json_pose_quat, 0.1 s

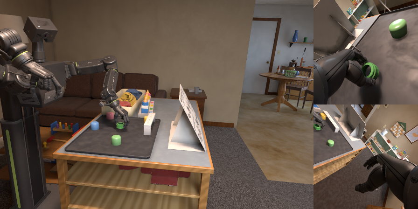R 384 -474 332, 0 0 -100, 96 29 0, 56, tips 13 5 105, 20 74 105, 5 74 105, -9 34 55, -18 33 50. L 512 24 44, 0 0 -100, -96 28 0, 41, tips 13 -9 105, 20 -63 105, 6 -62 105, -8 -34 52, -17 -34 47. Base. Camera 839 -1154 521, -10 96 -27, 99 11 4
{"right": {"position": [0.384, -0.474, 0.332], "rotation": [0.000, -0.594, -0.804, 0.001], "gripper": 0.056, "thumb": [0.013, 0.005, 0.105], "index": [0.020, 0.074, 0.105], "middle": [0.005, 0.074, 0.105], "ring": [-0.009, 0.034, 0.055], "little": [-0.018, 0.033, 0.050]}, "left": {"position": [0.512, 0.024, 0.044], "rotation": [0.001, 0.601, -0.800, 0.002], "gripper": 0.041, "thumb": [0.013, -0.009, 0.105], "index": [0.020, -0.063, 0.105], "middle": [0.006, -0.062, 0.105], "ring": [-0.008, -0.034, 0.052], "little": [-0.017, -0.034, 0.047]}, "base": [0.000, 0.000, 0.000]}

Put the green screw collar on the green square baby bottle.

{"right": {"position": [0.384, -0.473, 0.333], "index": [0.020, 0.073, 0.105], "little": [-0.017, 0.033, 0.050]}, "left": {"position": [0.523, 0.069, 0.080], "rotation": [0.001, 0.645, -0.764, 0.002], "gripper": 0.026, "thumb": [0.015, -0.036, 0.099], "index": [0.019, -0.049, 0.102], "middle": [0.005, -0.048, 0.101], "ring": [-0.008, -0.034, 0.051], "little": [-0.018, -0.033, 0.046]}}
